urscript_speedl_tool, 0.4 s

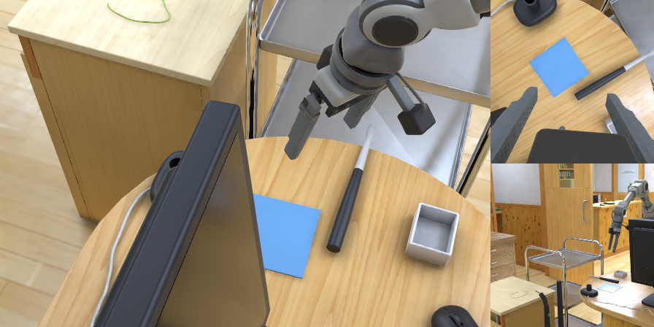R 97 638 510, -16 97 17, 83 4 56, 80. Camera 877, 0 81 59, 100 0 0

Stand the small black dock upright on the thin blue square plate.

speedl(in_tool([0.096, -0.086, 0.181, 0.15, 0.58, -0.35]), a=5)
rq_move(0)
